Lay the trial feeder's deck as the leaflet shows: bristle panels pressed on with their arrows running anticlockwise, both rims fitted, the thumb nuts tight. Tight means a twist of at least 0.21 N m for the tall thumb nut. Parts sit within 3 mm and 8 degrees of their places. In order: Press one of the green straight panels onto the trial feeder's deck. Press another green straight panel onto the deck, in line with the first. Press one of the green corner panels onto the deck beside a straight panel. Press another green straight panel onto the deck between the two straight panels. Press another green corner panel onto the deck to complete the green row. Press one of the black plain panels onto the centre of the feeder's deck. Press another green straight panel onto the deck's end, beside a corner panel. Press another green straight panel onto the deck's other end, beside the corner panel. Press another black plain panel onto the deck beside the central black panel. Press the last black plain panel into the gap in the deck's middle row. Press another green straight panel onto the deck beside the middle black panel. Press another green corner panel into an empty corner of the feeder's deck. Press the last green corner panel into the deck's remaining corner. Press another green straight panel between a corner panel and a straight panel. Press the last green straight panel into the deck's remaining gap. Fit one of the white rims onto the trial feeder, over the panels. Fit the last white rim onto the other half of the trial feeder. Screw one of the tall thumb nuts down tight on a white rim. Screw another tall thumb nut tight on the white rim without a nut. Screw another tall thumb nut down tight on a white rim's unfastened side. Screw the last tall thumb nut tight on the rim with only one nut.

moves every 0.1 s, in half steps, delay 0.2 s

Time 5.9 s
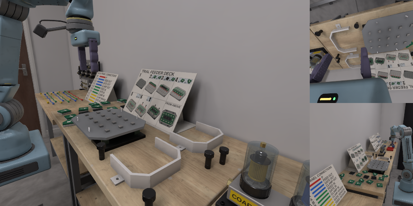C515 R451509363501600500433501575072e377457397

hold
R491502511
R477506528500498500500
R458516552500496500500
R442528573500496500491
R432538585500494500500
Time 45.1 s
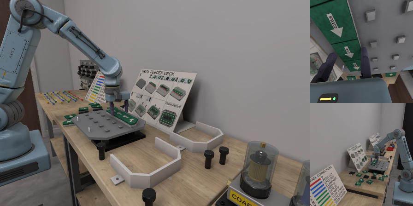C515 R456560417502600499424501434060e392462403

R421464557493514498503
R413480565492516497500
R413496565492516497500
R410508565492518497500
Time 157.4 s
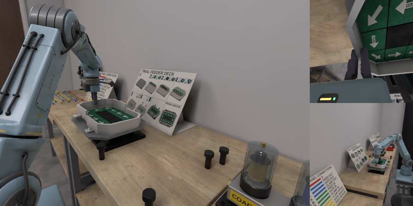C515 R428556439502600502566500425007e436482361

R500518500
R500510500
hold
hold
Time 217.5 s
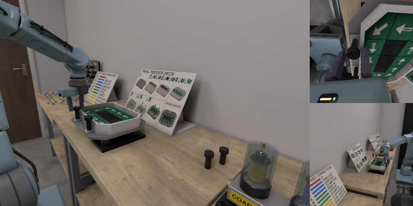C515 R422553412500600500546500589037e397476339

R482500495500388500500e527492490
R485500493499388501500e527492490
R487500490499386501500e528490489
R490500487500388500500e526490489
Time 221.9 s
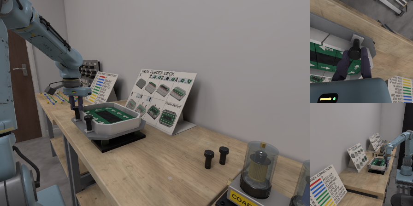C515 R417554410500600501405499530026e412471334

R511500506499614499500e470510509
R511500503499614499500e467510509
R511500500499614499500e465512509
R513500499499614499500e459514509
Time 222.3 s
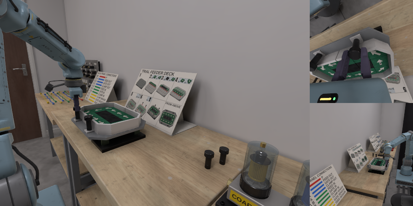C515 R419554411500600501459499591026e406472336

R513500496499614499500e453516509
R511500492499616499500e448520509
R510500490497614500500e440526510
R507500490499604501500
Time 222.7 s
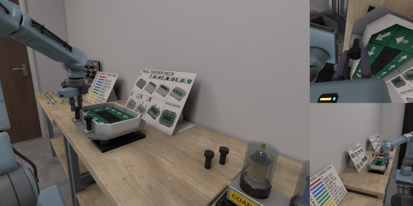C515 R421554411500600501543499590026e398475338

R504500490500588500500
R503498494499560499500
R501498496500526500500
hold
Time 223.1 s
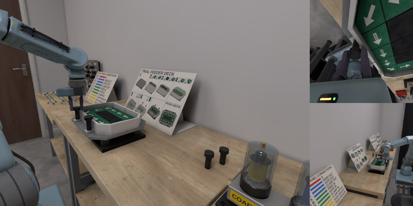C515 R423554409500600501594500534026e385481340

R500498500
hold
R500498500500498500511
R503498500
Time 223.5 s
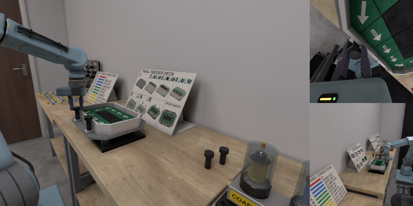C515 R423554409500600500598500522026e383482341

R504498501500498500500
R506500503500494500500
R504502504500476500500
R498500507500450500500
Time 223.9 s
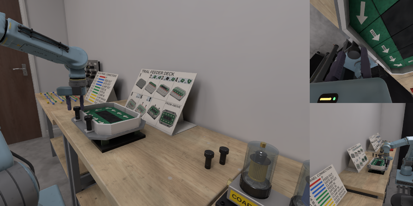C515 R424553409500600500597500524037e384482341

R496500510500424500500
R491500511500402500500
R489500511500390500500
R486500508500388500500
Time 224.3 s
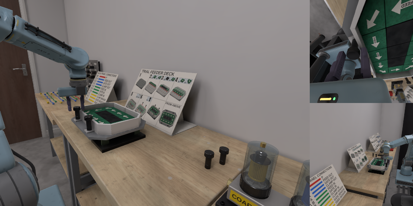C515 R423554411500600500570500571037e393477339

R483500505500386500500e540486495
R483500503499386501500e534490495
R484500498499388501500e533490493
R486500494500388500500e530490491
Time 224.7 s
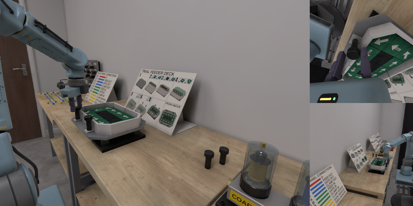C515 R420554413500600501502499600037e401474338

R485500490500388500500e527490488
R486500488500388500500e527490488
R492500486499388501500e527490488
R495500486499392501500e524492488
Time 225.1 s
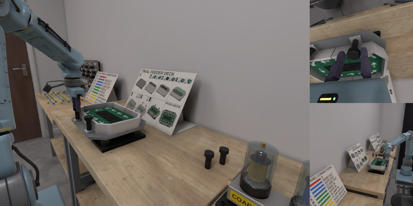C515 R417554411500600500425500567037e408472336

R497500486501392501500e520494486
R500500483501394501500
R503500483500398500500
R507498487500398500500
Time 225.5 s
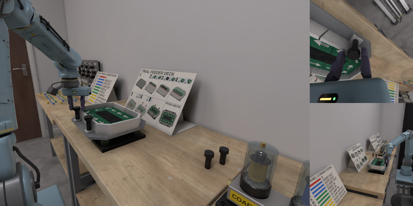C515 R416554408500600500400500490037e413470334

R509500489500396500500
R511500489499398501500
R513500490499402501500
R514500495501404501500
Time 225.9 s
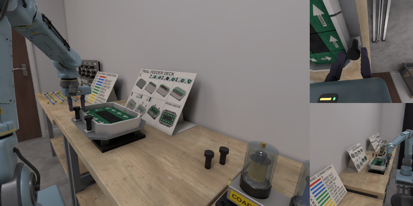C515 R418554405500600500444500417037e418469331

R514500497501406501500
R514500500500406500500
R514500503500406500500e500500503
R513500504499406501500
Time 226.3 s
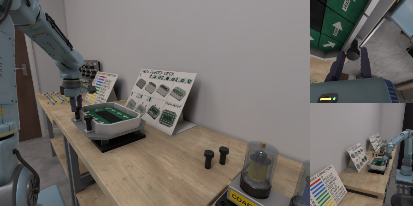C515 R420554404500600500505500400037e421469330

R511500506499412501500
R510500507501424501500
R503500506501450501500
R497500506500476500463
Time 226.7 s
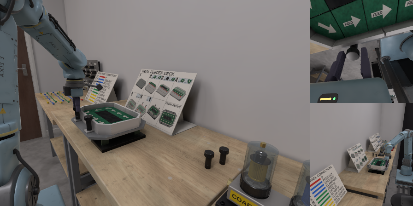C515 R423554405500600499566499425037e421469331

R497500506
hold
R500500500500504500500
R501500499500510500500
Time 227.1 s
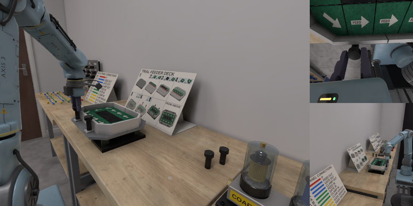C515 R422554406500600500578500437027e421469332

R499500496500534500500
R497500494500562500500
R494500494500582500500
R492500494500590500500
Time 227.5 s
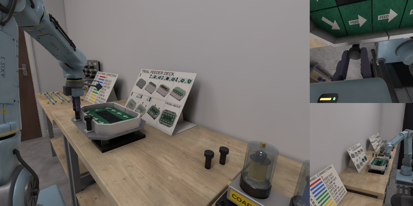C515 R422554406500600500565500424026e421469332

R492500497499594499500
R492500497499598499500e484502498
R492500500499596499500
R491500503499598499500
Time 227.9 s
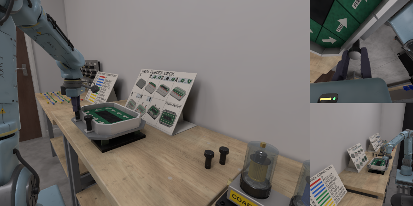C515 R420554405499600500503500400026e421469331

R493500504499600499500
R494500506499602499500
R496500507497600497500
R497500508497600497500
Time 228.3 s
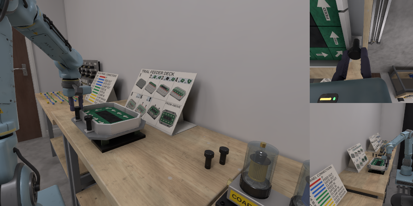C515 R418554406499600501434500425026e418469331

R498500510499604499500e479504510
R501500510499606499500e474506511
R503500509499606499500
R504500510499610499500
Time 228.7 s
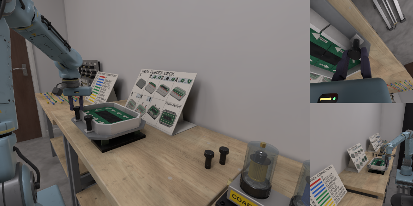C515 R417554409499600501400499501026e413470334

R508500509499610499500
R510500507499610499500e472508511
R511500506499612499500e466510511
R513500504497614500500e466510511
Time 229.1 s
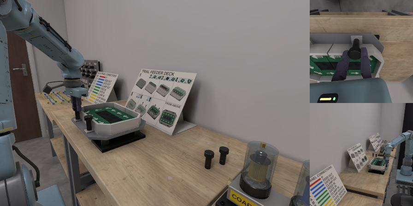C515 R417554411499600501426499567026e410471335

R514500500497616500500
R513500499499614499500
R513500496497612500500
R513500493497614500500e449520511
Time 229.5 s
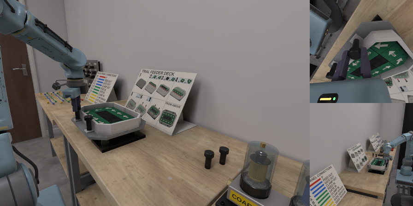C515 R420554412500600501503499600026e403473337

R511500492497616500500e438526510
R509500489499610499500
R507500490499594499500
R504498493499572499500
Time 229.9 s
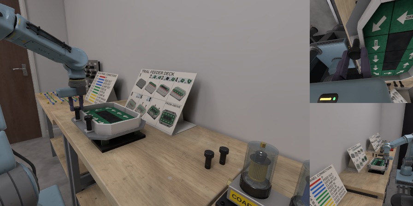C515 R422554410500600501578500562026e393477339

R503498494500538500500
R501498499500512500500
hold
hold
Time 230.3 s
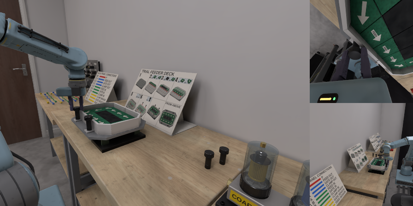C515 R423554409500600501597500522026e384482340

R503498500500498500511
hold
R506498503500496500500
R504500504500488500500
R503502506499462499500
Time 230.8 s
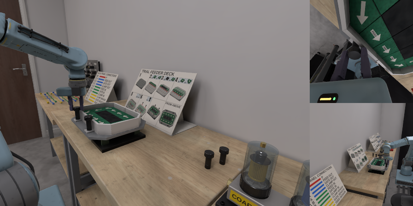C515 R424554409500600501597500522033e384482340

R498500507499436499500
R493500510499412501500
R489500511500394503500
R486500511501386501500
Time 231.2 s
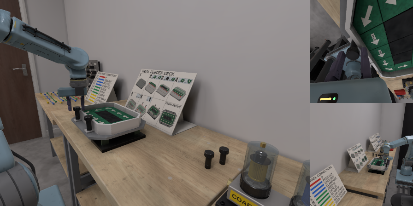C515 R424554410501600500588499548037e389479340

R484500507500388500500
R484500504500388500500e533488496
R484500501500388500500e528490495
R482500495500386500500e531490492
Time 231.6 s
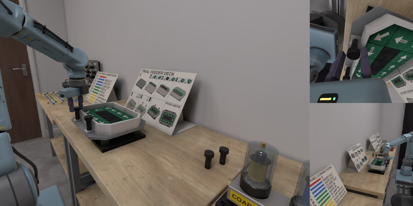C515 R421554412500600500524500597037e401474338

R486500491499388501500e530490491
R487500490499388501500e526490489
R489500489500388500500e524492488
R492500486500390500500e524492485
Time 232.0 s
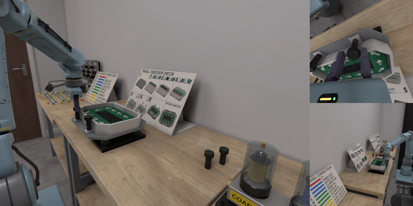C515 R418554412500600500441500581037e408472337

R496500484499394501500e523492486
R499500484500394503500e520492486
R502500484501396501500
R504498485500398500500
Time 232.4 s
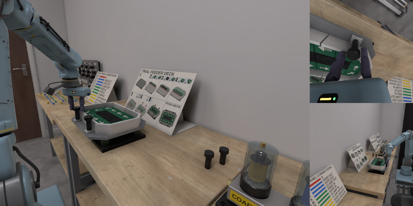C515 R416554408500600500400500500037e414470334

R509500486500398500500
R510500487500400500500
R511500492501400501500
R513500493500402503500
